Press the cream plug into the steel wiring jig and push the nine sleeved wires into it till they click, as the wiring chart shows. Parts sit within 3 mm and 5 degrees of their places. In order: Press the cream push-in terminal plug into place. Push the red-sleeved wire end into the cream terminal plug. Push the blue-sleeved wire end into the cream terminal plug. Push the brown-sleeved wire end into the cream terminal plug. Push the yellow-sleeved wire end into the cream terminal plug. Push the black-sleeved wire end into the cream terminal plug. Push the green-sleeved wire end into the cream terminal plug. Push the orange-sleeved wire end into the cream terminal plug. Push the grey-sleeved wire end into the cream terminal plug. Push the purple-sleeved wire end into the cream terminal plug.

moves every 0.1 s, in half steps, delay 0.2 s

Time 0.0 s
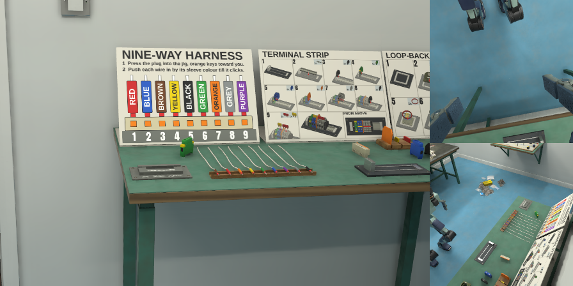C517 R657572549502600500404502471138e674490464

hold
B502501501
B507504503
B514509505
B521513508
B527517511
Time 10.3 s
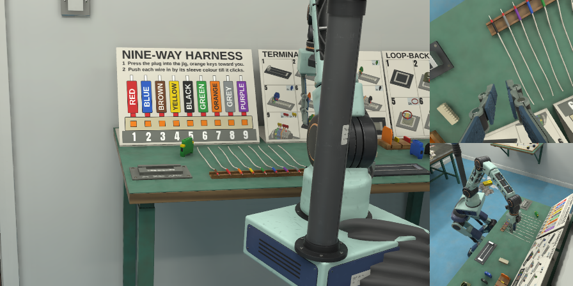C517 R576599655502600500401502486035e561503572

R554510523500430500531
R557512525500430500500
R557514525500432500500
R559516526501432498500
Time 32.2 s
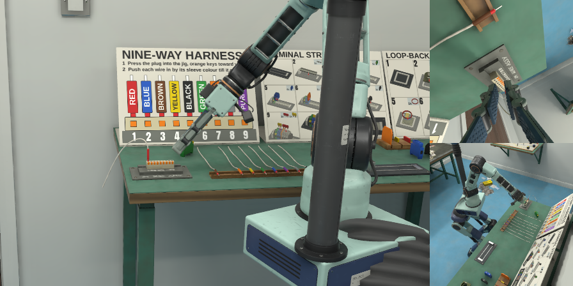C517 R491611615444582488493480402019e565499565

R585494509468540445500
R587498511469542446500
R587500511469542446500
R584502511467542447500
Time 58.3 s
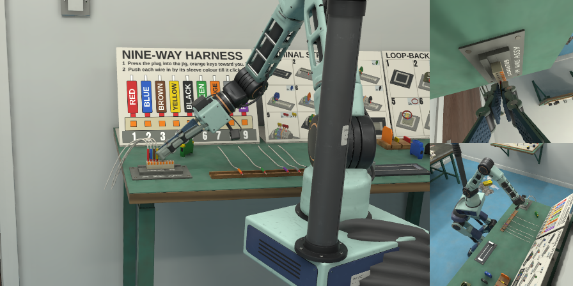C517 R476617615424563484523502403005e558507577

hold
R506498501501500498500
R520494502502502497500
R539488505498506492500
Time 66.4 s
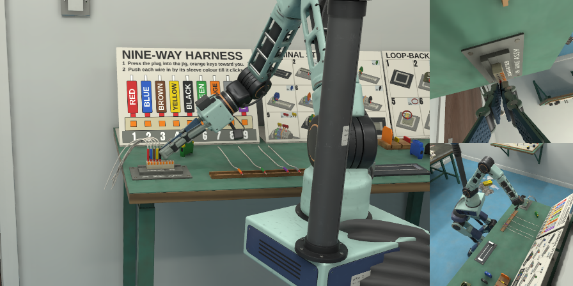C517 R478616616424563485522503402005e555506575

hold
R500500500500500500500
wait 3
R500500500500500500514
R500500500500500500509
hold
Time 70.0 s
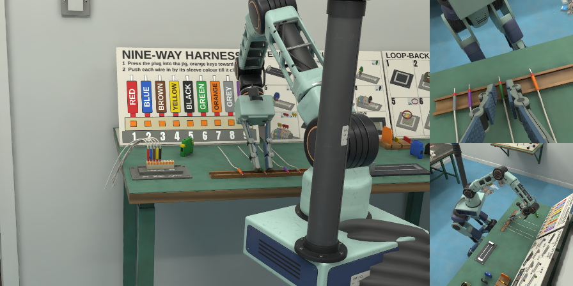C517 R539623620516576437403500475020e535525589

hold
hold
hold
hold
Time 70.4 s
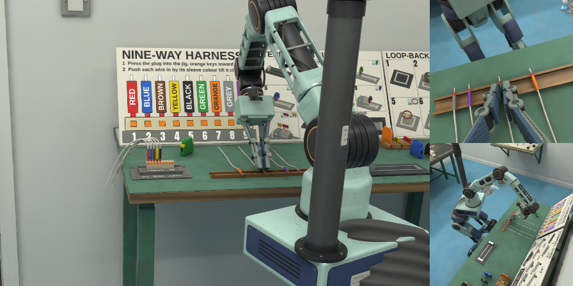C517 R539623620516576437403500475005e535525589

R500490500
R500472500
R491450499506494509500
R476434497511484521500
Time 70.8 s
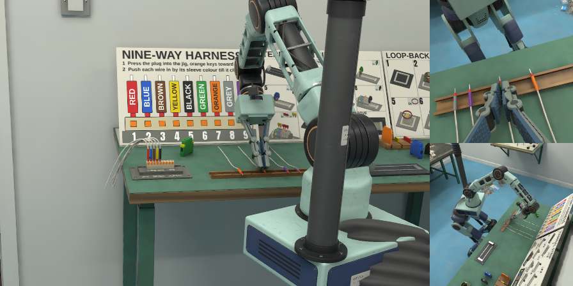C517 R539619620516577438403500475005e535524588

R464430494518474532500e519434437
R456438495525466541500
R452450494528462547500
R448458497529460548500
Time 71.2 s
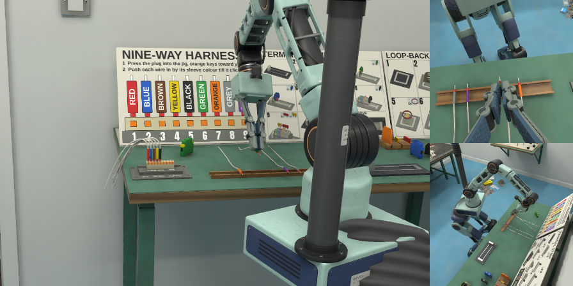C517 R532606620508587451411484457005e540510575

R447464496529462548500
R443470494529460548500
R439476493528460550500
R437482492528462550500
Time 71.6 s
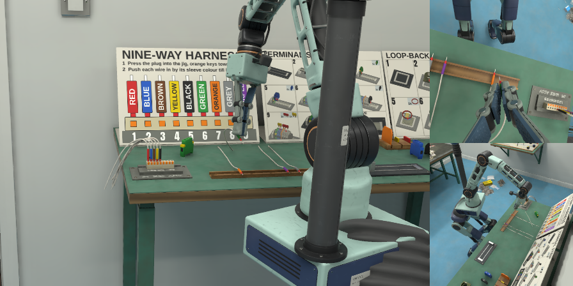C517 R520599619487595471437470428005e549499560

R439488493529462548500
R438494495529462548500
R438502495529460548500
R439508496528460550500
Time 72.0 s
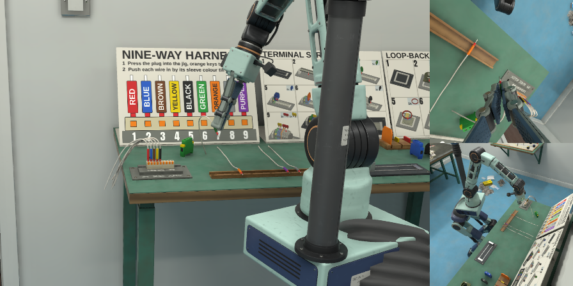C517 R507596617460590484472472408005e555495552

R441516497530460551500
R443522498530462551500
R444530496525468543500
R441540497518476532500
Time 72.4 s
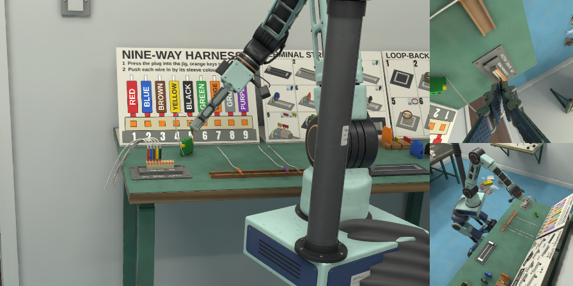C517 R493599617434574487509490401005e557497557

R445544497512484519500
R457544497
R472538497
R485530498
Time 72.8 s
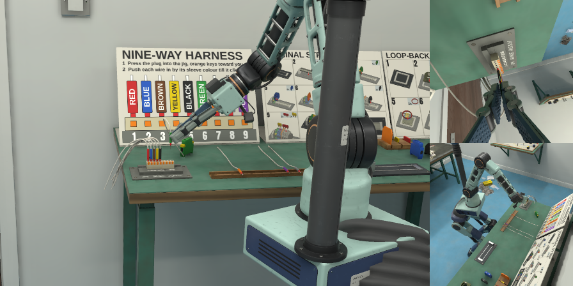C517 R482608616425564484522502403005e555502568

R494518499
hold
hold
hold
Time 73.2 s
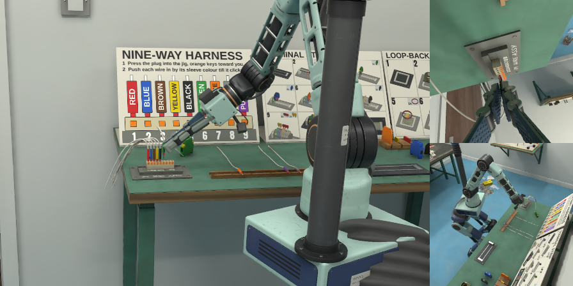C517 R480612616425564485522502402005e554504571

R500502500
R500506500
R500512500
R500518500
R499520502
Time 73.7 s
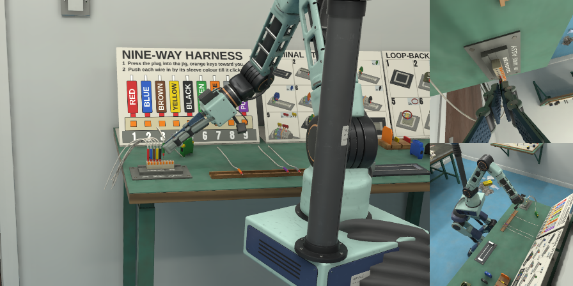C517 R480613616425564485522502402005e553504572

R501522503
R500520500
hold
hold
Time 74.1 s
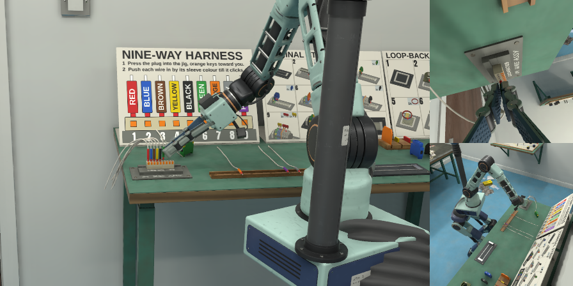C517 R480616616424563484522502402005e553506574

hold
R499502502500500500500
hold
hold
hold
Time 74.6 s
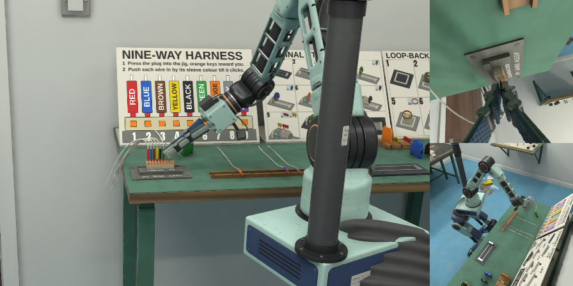C517 R480616616424563484522502402005e553506574

hold
R500500500
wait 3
R500500500500500500514
R500500500500500500509
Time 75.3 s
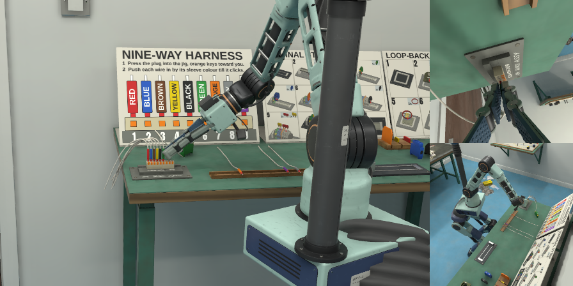C517 R480616616424563485522503402005e553506574

hold
hold
R503498502
R517494503499500497500
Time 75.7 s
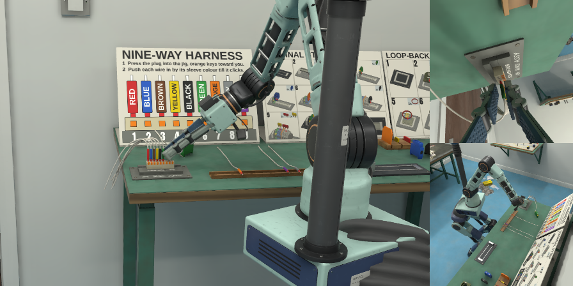C517 R480616616424563485522503402015e553506574

R532488505496506491500
R546480505487520476500
R553476502477532460500
R550480498471536455500
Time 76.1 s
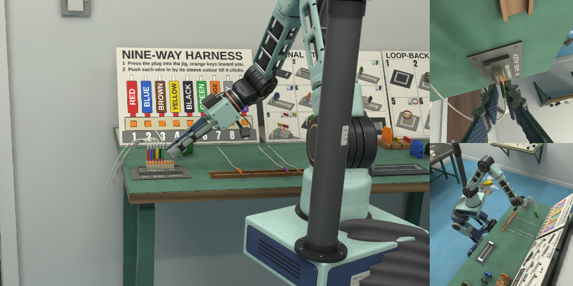C517 R486614617429569487515496401015e554502569

R547486500469538451505
R547490500468540448500
R546490497468542448500
R546492497470542449500
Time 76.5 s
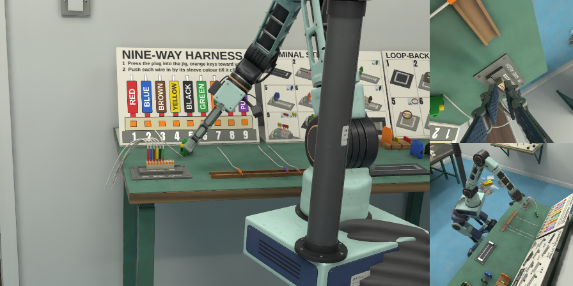C517 R496610617449585487487477404019e551498559

R545496499470540449500
R545500499468540448500
R544502501469540451500
R543506503469540451500
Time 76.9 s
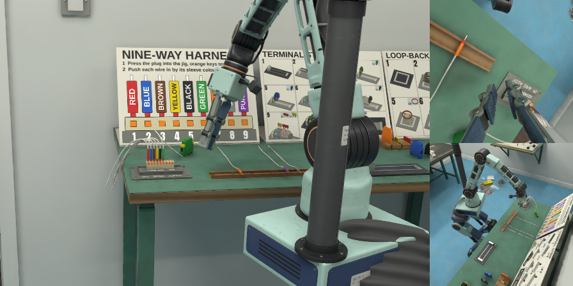C517 R506608616477595477449468420020e545500560

R540510503469538451500
R535514505469538451500
R532518505469540451500
R535526505471540452500
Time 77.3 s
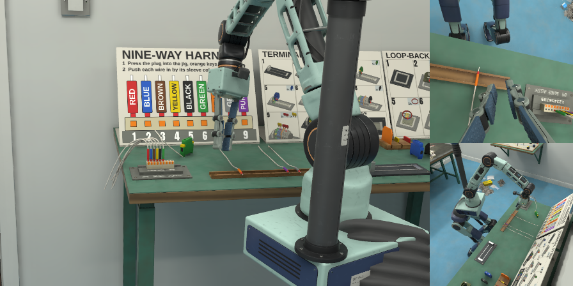C517 R515609616502591458418477447020e535510571

R537536504474534458500
R531544500485520475500e475554541
R519546500e486530520
R508538498498500499500
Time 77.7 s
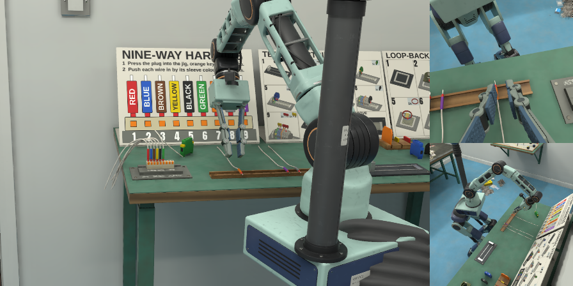C517 R523617617516577438403500475020e528524584

R504528500
hold
hold
hold
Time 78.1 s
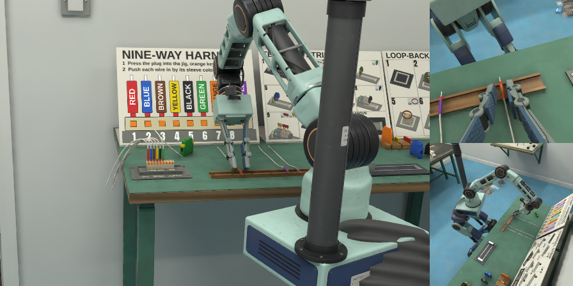C517 R524623617516576437403500475020e527527586

hold
R499500502502500501480
hold
R500500500500500500500
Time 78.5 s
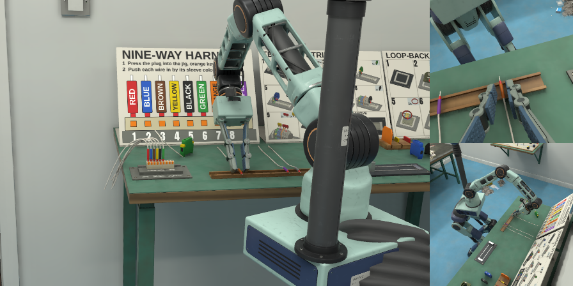C517 R524623617516577438403500475016e527526585

hold
hold
hold
R500496500
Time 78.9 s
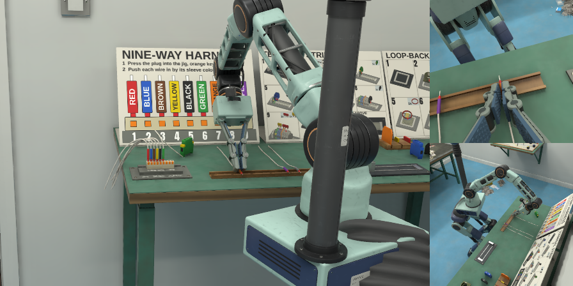C517 R524623617516576437403500475005e527526585

R498480499
R496460500502496504500
R488438500508488514500
R479428499515478525500
R473434498522470537500
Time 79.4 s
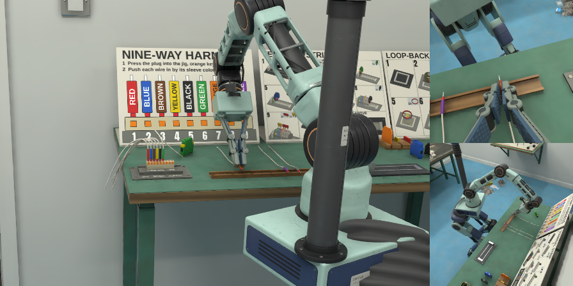C517 R523617617515578439404498473005e529521582

R467446496527464544500
R464454497529462548500
R462462498528462547500
R460468497528462547500
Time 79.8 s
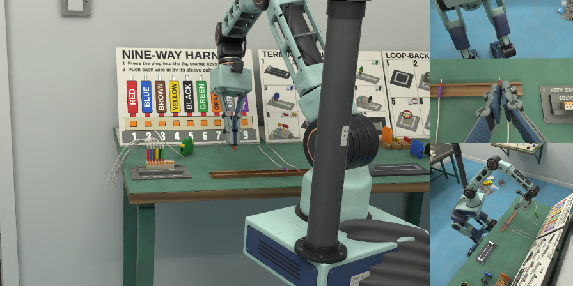C517 R517604617503590457417479449005e539506567

R460474497529462548500
R459480499529462548500
R457486497528462547500
R459492499528462547500
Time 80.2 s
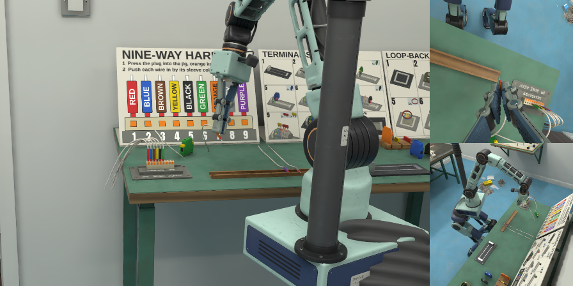C517 R507597616477595477450468420005e549497556

R459496499529462548500
R459502499529462548500
R461508500530462546500
R464516502529460548500
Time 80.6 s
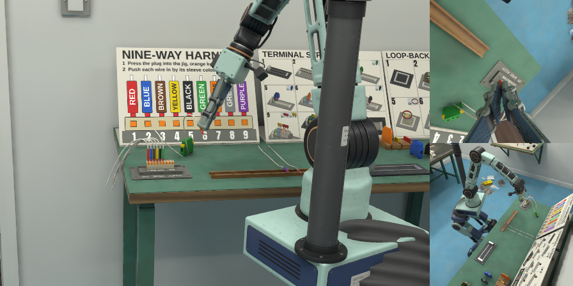C517 R499596616453587486481474405005e555495552

R464524502527462544500
R456536504523468540500
R451546503517478529500e482530561
R458548503510488515500
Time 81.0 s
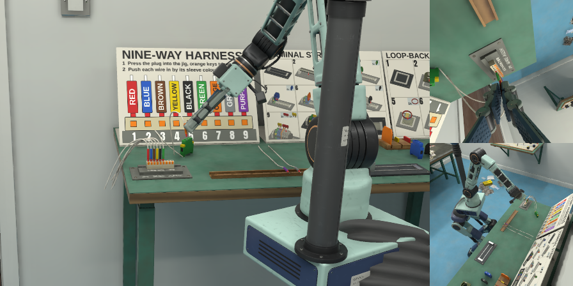C517 R491600616430571486514495401005e555499561

R469544498
R482534499
R490522497
R497512498
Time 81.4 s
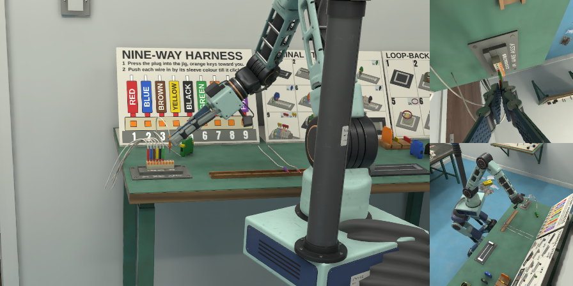C517 R483610617425564484523502403005e552503569

hold
hold
hold
R500502500
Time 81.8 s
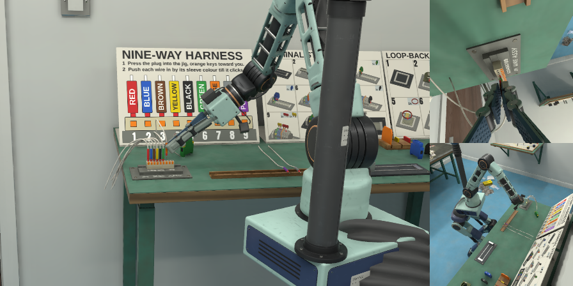C517 R482612617425564484522502403005e551504570

R500506500
R498512499
R500516500
R500520500
R500522500
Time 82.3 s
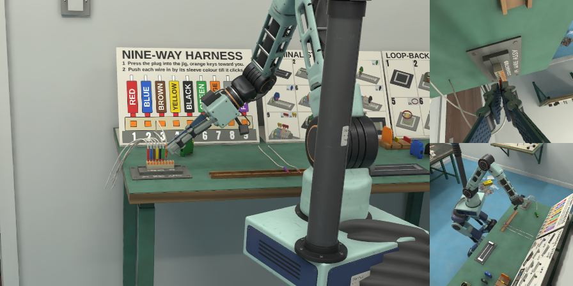C517 R482614616425564484522503403005e551505571

R500518500
hold
hold
R500500500500500500500
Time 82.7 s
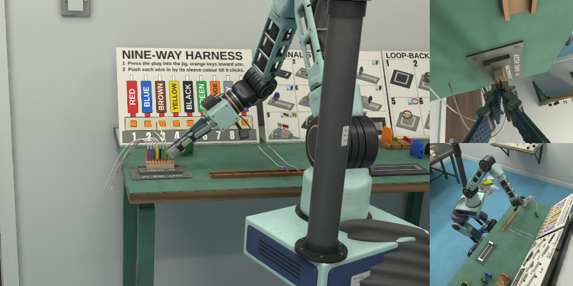C517 R482616616424563484522502403005e551506573

hold
hold
hold
R500500500500500500514
R500500500500500500509
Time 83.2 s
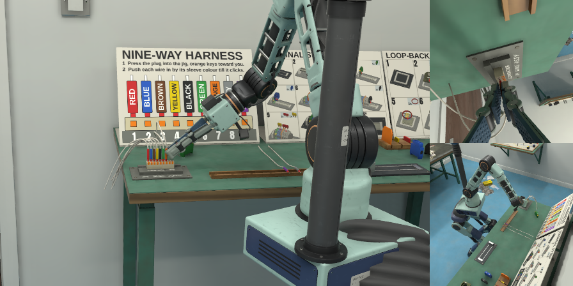C517 R482616616424563484522502403005e551506573

hold
hold
R503498502
R516494505501500498500
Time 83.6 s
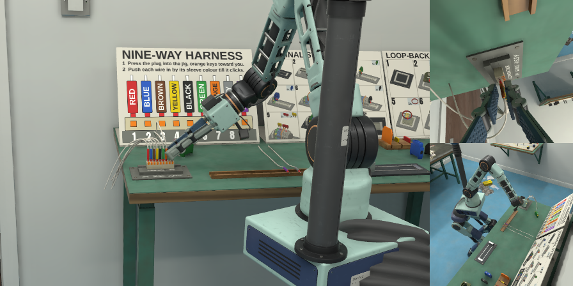C517 R482616616424563484522502403015e551506573

R536488506498506492500
R560482506489516479500
R571480506481524470500
R573482507474532461500
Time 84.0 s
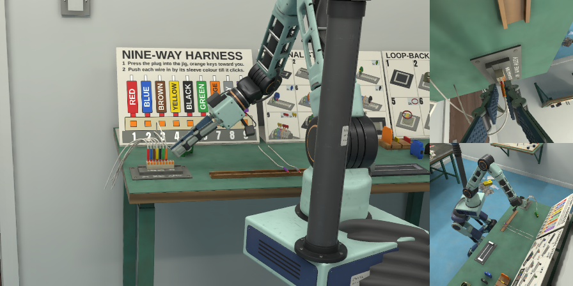C517 R489614617428568486517498401015e553503568

R575486508471538455505
R577486507471538452500
R579488508471538452500
R581492509471538452500
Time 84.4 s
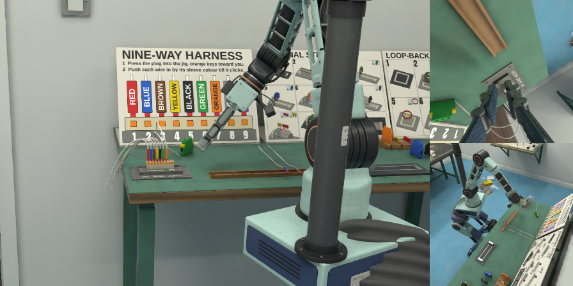C517 R508609619452586486483475405020e553498559

R584496508469538451500
R585498509469538451500
R583502510471538452500
R584504511472538450500
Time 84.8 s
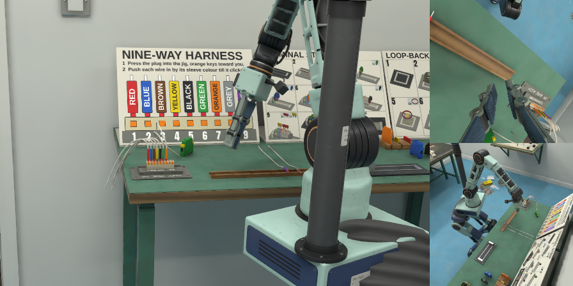C517 R526608620478595476447468422020e550499560

R583506513472538450500
R579508513471538452500e458548561
R573512511471538452500
R565516511471538452500
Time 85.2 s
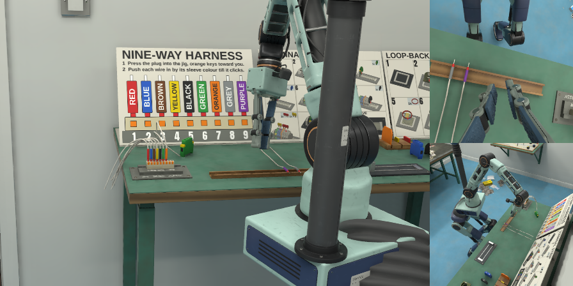C517 R544609622502591458418478448020e543506571

R565522511471536455500
R568530511476530462500
R562536509483520474500
R544540505492510486500
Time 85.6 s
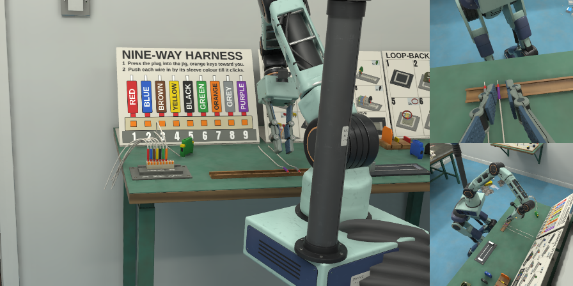C517 R556613625514579441405495470020e538521586

R522542502
R509534501
R503522502
R500510500
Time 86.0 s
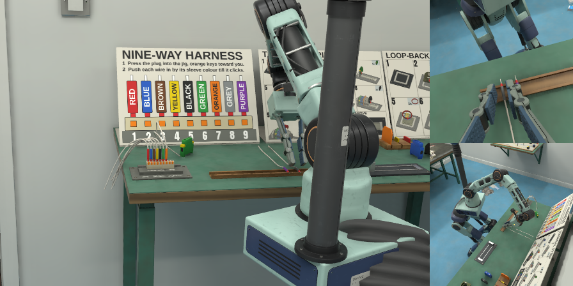C517 R562621625516576437403500475020e538528592

hold
R500500500
hold
R500500500500500500480
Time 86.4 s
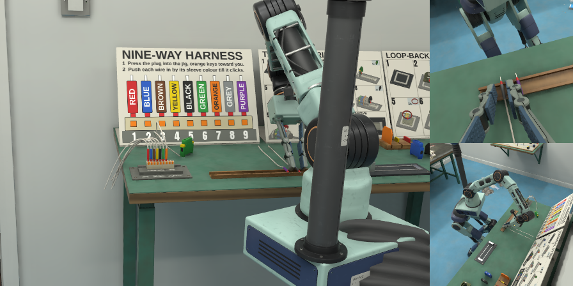C517 R562623625516576438403500475020e538528592

hold
hold
hold
hold
hold
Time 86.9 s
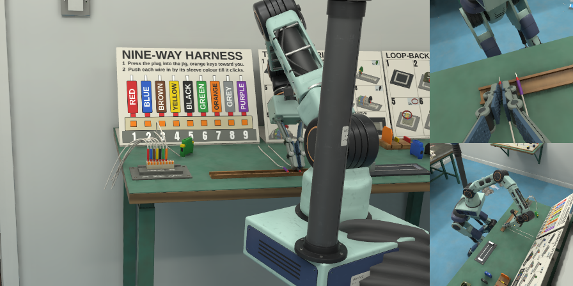C517 R562623625516576438403500475005e538528592

R500494500
R497478501
R489456498504496505500
R474436496511488516500
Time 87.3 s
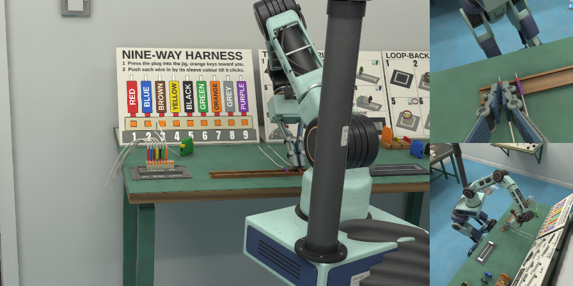C517 R562619625516577438403500474005e538527592

R460428492517476529500
R447434491523466540500
R438446491526462546500
R430456488528462550500
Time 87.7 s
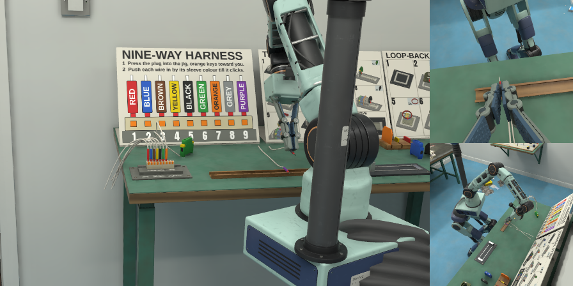C517 R554607624510586450410486458005e542512578

R423462488528462550500
R418466488528460550500
R413474489530460551500
R412482487530460551500
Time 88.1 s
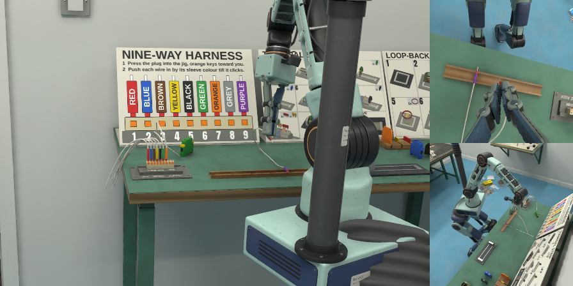C517 R538598622488595470436470429005e550500562

R411488486530460551500
R411494488530460551500
R415502491528462550500
R421508492528462550500
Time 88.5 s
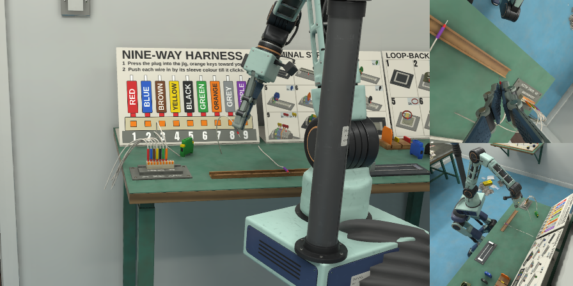C517 R518596619460590484473472408005e556495552

R423516493530460551500
R424524494531462549500e490514540
R423532496527466544500e482522552
R422538497518476532500
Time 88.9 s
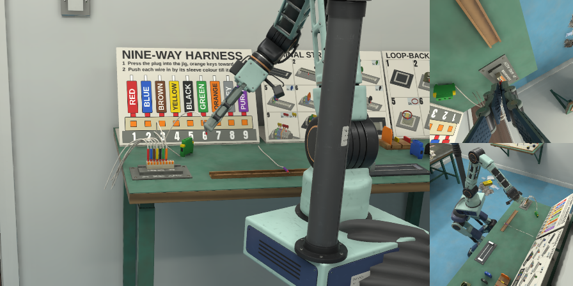C517 R501599618434574487509490401005e556496556

R431540498511486521500
R445542497
R464540497501498503500
R482534499500500500500
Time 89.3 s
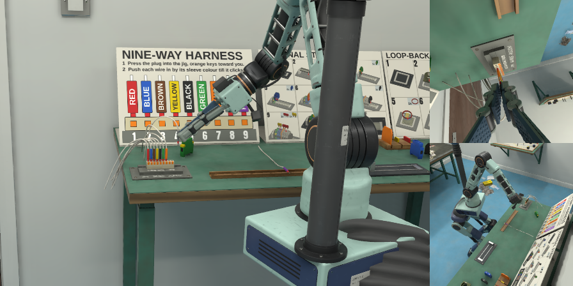C517 R486607617425564485522502402005e551502566

R493524500
R498512499
hold
hold
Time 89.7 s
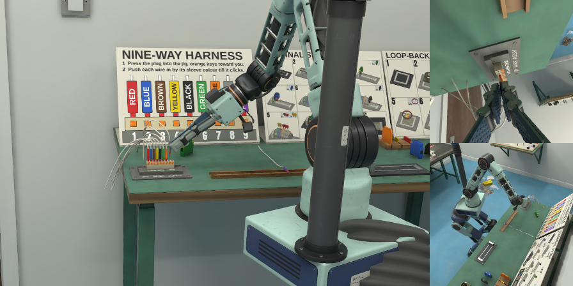C517 R484612617425564485522503403005e550504569

R500504500
R498508499
R498514499
R500518500
